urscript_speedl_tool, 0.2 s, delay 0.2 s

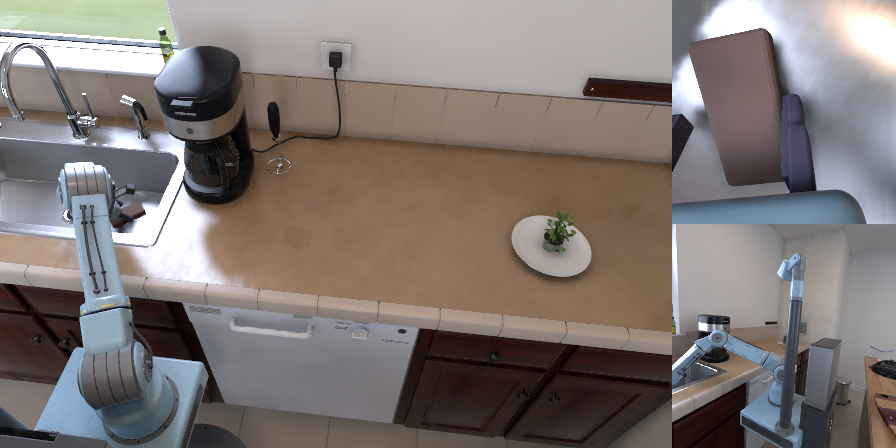R -627 1177 1024, 39 87 28, 62 -2 -78, 72. Base. Camera 1945, 1 76 65, 100 -1 0

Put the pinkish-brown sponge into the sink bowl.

speedl(in_tool([0.021, 0.010, -0.048, 0.00, 0.00, 0.00]), a=5)
rq_move(0)
set_base([0.000, 0.000, 0.00])
